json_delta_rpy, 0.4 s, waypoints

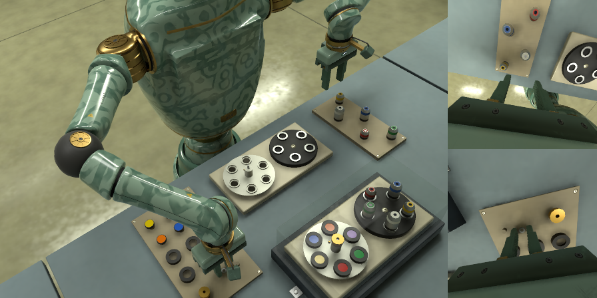R 538 -300 873, 0 0 -100, 0 -100 0, 19. L 317 261 985, -1 0 -100, 0 -100 0, 47. Camera 936 -494 1764, -58 34 -74, 58 81 -8

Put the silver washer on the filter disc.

{"right": {"position": {"x": 0.1, "y": -0.2, "z": -3.3}, "rotation": {"roll": 0.0, "pitch": 0.1, "yaw": 0.0}}, "left": {"position": {"x": 0.0, "y": 0.1, "z": 0.0}, "rotation": {"roll": -0.1, "pitch": -0.2, "yaw": 0.7}}}
